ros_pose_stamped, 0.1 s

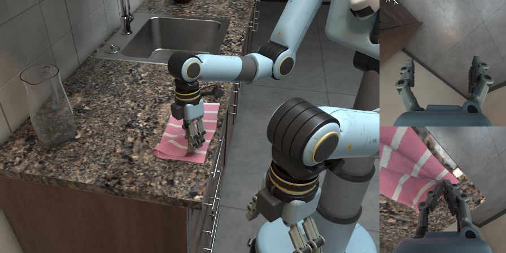R 504 -182 34, -1 15 -99, -4 99 15, 3. L 615 241 175, 0 0 -100, 0 100 0, 104. Camera 914 464 677, -42 -68 -60, -85 53 -1
right_pose: {position: {x: 0.5043, y: -0.1821, z: 0.0335}, orientation: {x: 0.021, y: -0.997, z: -0.074, w: 0.002}}
right_gripper: {position: 0.0028}
left_pose: {position: {x: 0.6146, y: 0.2411, z: 0.1745}, orientation: {x: 0.000, y: -1.000, z: 0.000, w: 0.000}}
left_gripper: {position: 0.1040}

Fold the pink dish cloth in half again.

right_pose: {position: {x: 0.5005, y: -0.1710, z: 0.0214}, orientation: {x: 0.013, y: -0.997, z: -0.076, w: 0.003}}
right_gripper: {position: 0.0004}
left_pose: {position: {x: 0.6149, y: 0.2408, z: 0.1743}, orientation: {x: 0.000, y: -1.000, z: 0.000, w: 0.000}}
